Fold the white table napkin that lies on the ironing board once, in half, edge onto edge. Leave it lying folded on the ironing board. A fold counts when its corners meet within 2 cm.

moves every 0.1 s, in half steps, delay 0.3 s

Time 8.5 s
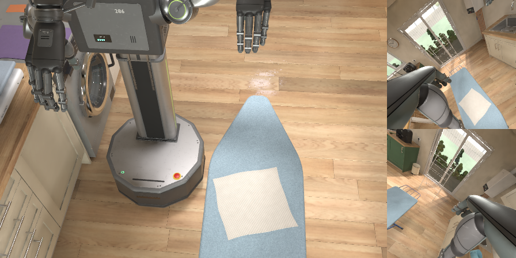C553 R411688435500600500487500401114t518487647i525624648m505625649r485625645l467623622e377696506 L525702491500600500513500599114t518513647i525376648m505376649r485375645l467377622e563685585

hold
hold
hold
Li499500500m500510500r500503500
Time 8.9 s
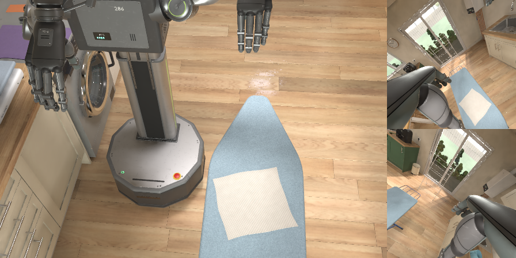C553 R412689434500600500487500401114t518487647i525624648m505625649r485625645l467623622e377697505 L526702490500600500513500599114t518513647i525376648m505376649r485375645l467377622e563685585

Li496500500m500536493r500529500l501512505
Li494500500m501562468r501564480l505547505
Li495500499m502557450r503567449l508572479
Lm504531451r502541438l506558450
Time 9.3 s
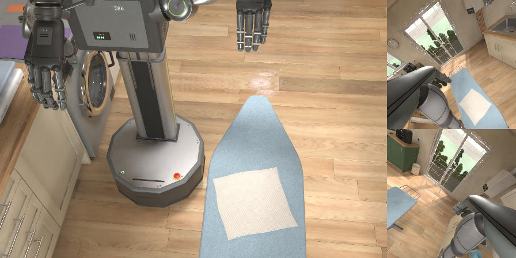C553 R411688435500600500487500401114t518487647i525624648m505625649r485625645l467623622e377696505 L525701490500600500513500599114t518513647i524376648m505383649r485378645l467377623e563685585

Lr502512459l503526451
Li499496499l501503473
Lm500501497r501500495
hold
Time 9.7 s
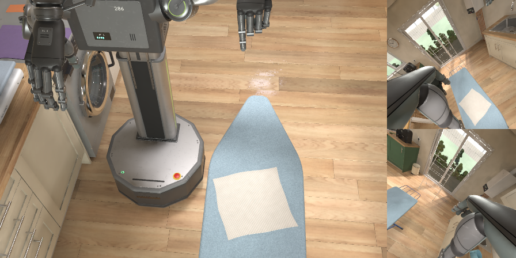C553 R411688435500600500487500401114t518487647i525624648m505625649r485625645l467623622e377696505 L525701490500600500513500599081t518513647i519381649m507447594r488452587l474455590e563685585

L499502502m500500499l501500498
L501510498502496501500l501500498
L507522492502494501500l501500498
L512538484504490500500l500500498
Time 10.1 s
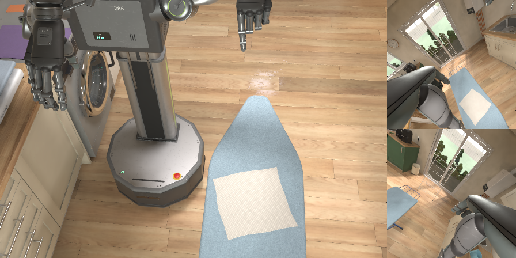C553 R411688435500600500487500401114t518487647i525624648m505625649r485625645l467623622e377696505 L525702490500600500513500599082t518513647i518376648m508449589r489452579l475455575e563685585

L519550476506486501500
L522564471508482502500l500499499
L522572466506480501500l500499499
L522582462506478501500
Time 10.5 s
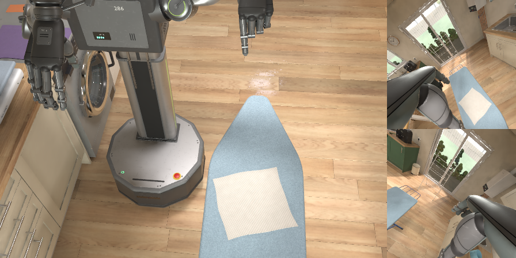C553 R411688435500600500487500401114t518487647i525624648m505625649r485625645l467623622e377696505 L527706488499600502509498600083t518513647i518376648m508448588r489452578l475455572e566689580

L523590460506476501500
L520594461503474502500e530574444
L518596462502472504500e530586441
L514596460501472503500e525590445
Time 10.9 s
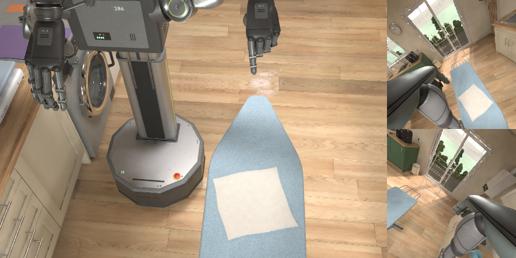C553 R412688435500600500487500401114t518487647i525624648m505625649r485625645l467623622e377696505 L531720481497600507496493600083t518513647i518376648m508448588r489452578l475454571e571698572

L512594463499474502500e521586448
L507590467498474503500
L504582472496476502500
L501572475496476502500
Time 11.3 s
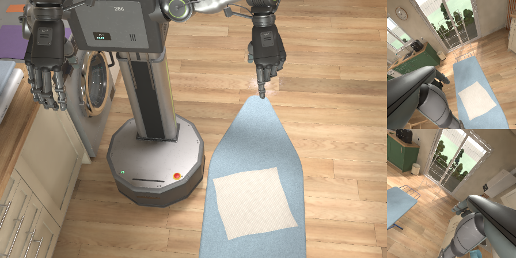C553 R411688435500600500487500401114t518487647i525624648m505625649r485625645l467623622e377696505 L535738472493599508479491597083t518513647i518376648m508448588r489452578l475454571e575713563

L499562478496480502500
L497552482495484504500
L498542487496486502500
L498528492496490502500
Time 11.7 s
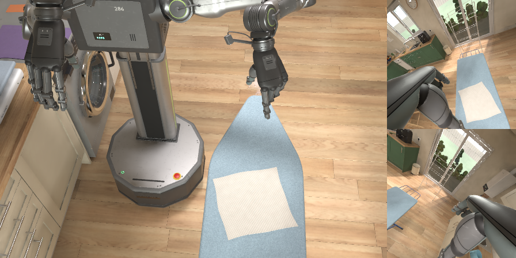C553 R411688435500600500487500401114t518487647i525624648m505625649r485625645l467623622e377697505 L536753466489599505465491593083t518513647i518376648m508448588r489452578l475454571e577726556

L497516498497494501500
hold
hold
hold
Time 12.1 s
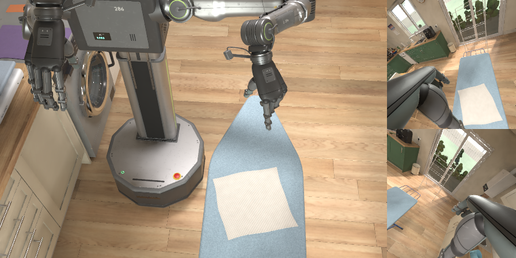C553 R411688435500600500487500401114t518487647i525624648m505625649r485625645l467623622e377697505 L535760463487599502458492590083t518513647i518376648m508448588r489452578l475454571e578732554

hold
hold
L499496506
L498494508
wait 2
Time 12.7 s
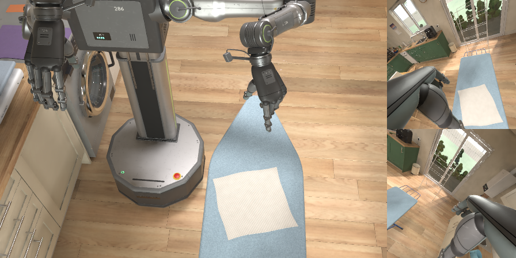C553 R411688435500600500487500401114t518487647i525624648m505625649r485625645l467623622e377696505 L535761463487599502457493590083t518513647i518376648m508448588r489452578l475454571e578732554

hold
hold
L506540494499488502500t500497501i500507502
L513580482498476503500t500494501i500510501
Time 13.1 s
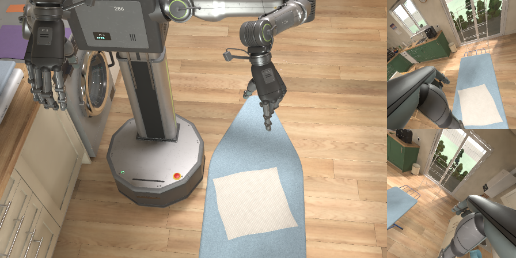C553 R411688435500600500487500401114t518487647i525624648m505625649r485625645l467623622e377696505 L535760463487599502457493590083t518513647i518376648m508448588r489452578l475454571e578732554

L517612475499468506500t500491501i500512501
L518618473496466507500t500490500i500510500
L517620475496466507500t500490500i500510500
L515618479494466506500t500490500i500511500
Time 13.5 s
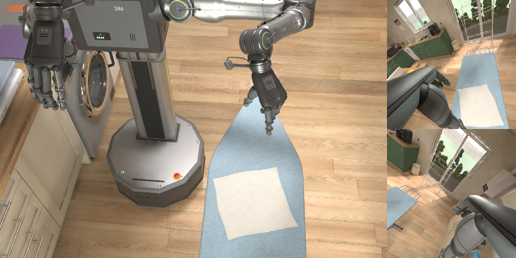C553 R411688435500600500487500401114t518487647i525624648m505625649r485625645l467623622e377696506 L537772460485599500447492585071t518506648i518387649m508448588r489452578l475454571e578742551

L514618480494464506500t500490500i500511500
L513618482494464506500t500489500i500510500
L513620482493464508500t500489500i500510500
L512622484494462506500t500490500i500505500
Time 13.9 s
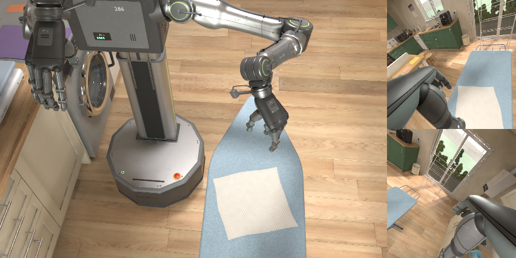C553 R412688435500600500487500401114t518487647i525624648m505625649r485625645l467623622e377697505 L540793455481598493431491572051t518494648i518401649m508448588r489452578l475454571e575764548

L511622485494462506500t499500500
L510622487494460506500t500496499i500507499m500500499r500500499l500500499
L510620487493460505500t500499500i500501500m499500500r499500500l501500500
L509620489493460505500t500495500l501500500
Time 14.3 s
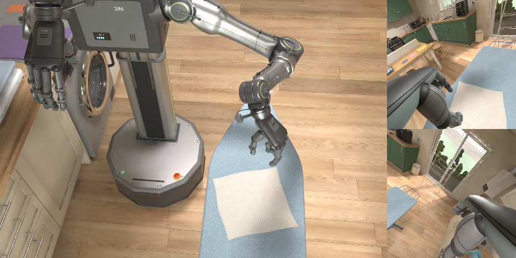C553 R411688435500600500487500401114t518487647i525624648m505625649r485625645l467623622e377697505 L542813451478597487419489557036t518482648i518409649m508448588r489452578l475454571e571782548

L506622490494460503500t500497500i500501500
L504622489494460503500i500499500r500500501
L502622489494462503500m501500500
L499616490495464501500
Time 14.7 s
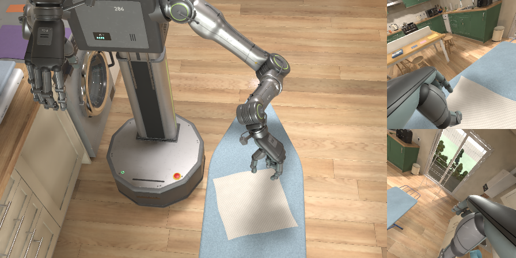C553 R411688435500600500487500401114t518487647i525624648m505625649r485625645l467623622e377696505 L544837448479595477407487533032t518479648i518411649m507448588r488452578l475454571e557807548

L499580495496474500500
hold
L500506500
hold
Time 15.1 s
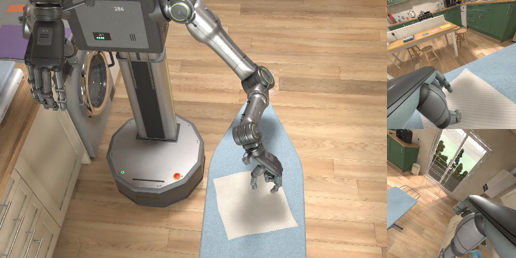C553 R411688435500600500487500401114t518487647i525624648m505625649r485625645l467623622e377696506 L545858445482594470402485513031t518478648i518410649m508448588r488452579l475454571e544822548

hold
hold
hold
L497496501
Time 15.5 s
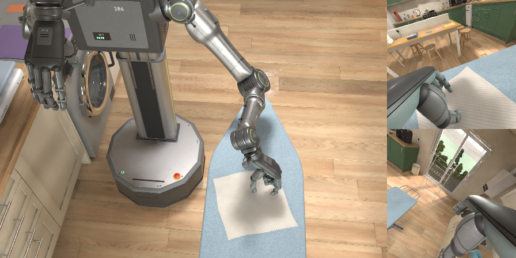C553 R411688435500600500487500401114t518487647i525624648m505625649r485625645l467623622e377696506 L545859445483594469402486511031t518478648i518410649m508448588r488452579l475454571e543823548

L498496499
hold
L497496501
hold
hold
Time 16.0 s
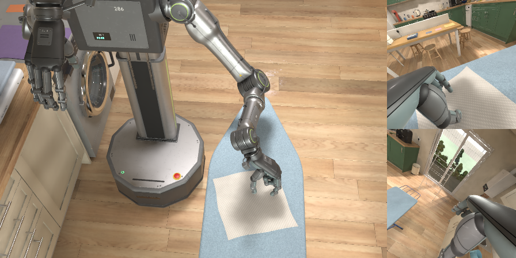C553 R411688435500600500487500401114t518487647i525624648m505625649r485625645l467623622e377696506 L545859445483594469402486511031t518478648i518410649m508448588r488452579l475454571e543823548

hold
L513506505
L523518509
L523526509
L510526506
L501522503
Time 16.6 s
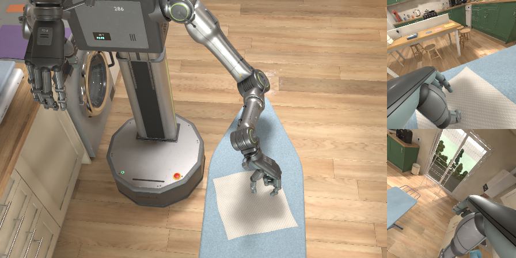C553 R411688435500600500487500401114t518487647i525624648m505625649r485625645l467623622e377696506 L545859444483594469402486511031t518478648i518410649m508448588r488452579l475454571e543823548

L498516503
L498508503
L498502503
hold
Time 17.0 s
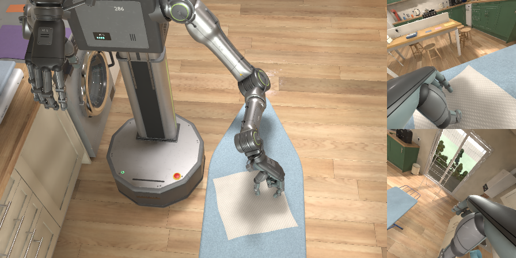C553 R412688435500600500487500401114t518487647i525624648m505625649r485625645l467623622e377696506 L548864445483594469402486512031t518478648i518410649m508448588r488452579l475454571e543824550

Li499500500
hold
L500502500
L510504494i499499500
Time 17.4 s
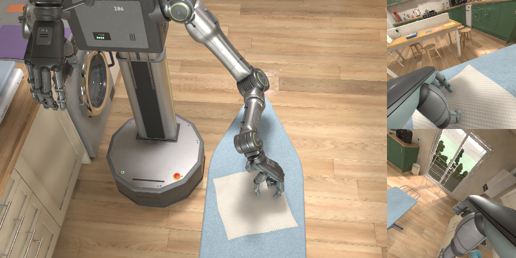C553 R411688435500600500487500401114t518487647i525624648m505625649r485625645l467623622e377696506 L549865445484594469402487512031t518478648i518411649m508448588r488452579l475454571e543824550

L522504485
L536504474
L546502469i500495501
L553502464i500493501
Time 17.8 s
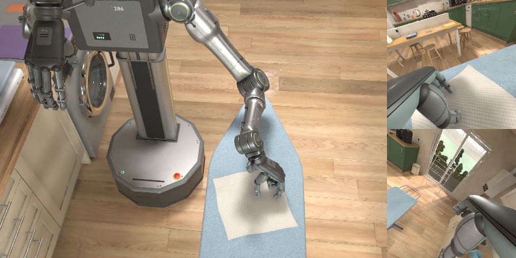C553 R411688435500600500487500401114t518487647i525624648m505625649r485625645l467623622e377696506 L550866444484594469402487512029t518478648i518414649m508448588r488452579l475454571e543823549

L556502463i500492501
L556502463i500491501
L554502467i499490501
L548502470i499490501
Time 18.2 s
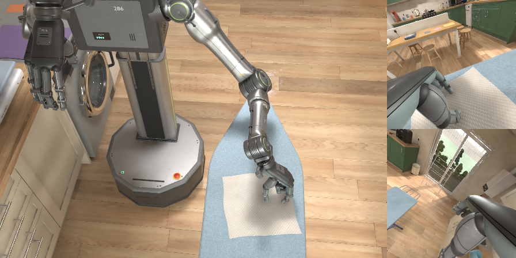C553 R411688435500600500487500401114t518487647i525624648m505625649r485625645l467623622e377696506 L559866437483594469402486512028t518478648i518415648m508448588r488452579l475454571e545819544

L537502475i499489501
L525502485i499489501
L512500495i499489501
L503486502i499490501
